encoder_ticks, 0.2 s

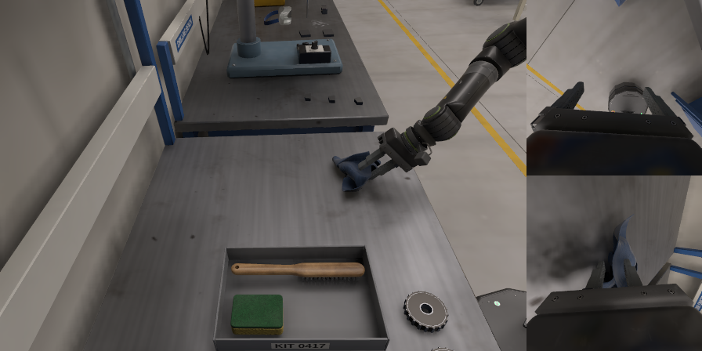R joints -26 43 98 -4 -48 -16, 324 -598 933, 45 -54 -71, 46 -54 71, 34. L joints 44 9 54 10 -97 5, 641 234 995, 0 0 -100, 0 -100 0, 110. Torso joints 924. Camera 1010 -242 1547, -50 -57 -65, -72 69 -5
1756,2535,3165,2003,1498,1864,34,2548,2145,2659,2164,949,2109,110,924

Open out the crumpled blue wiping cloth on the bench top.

1756,2535,3165,2003,1498,1864,0,2548,2145,2659,2164,949,2109,110,924
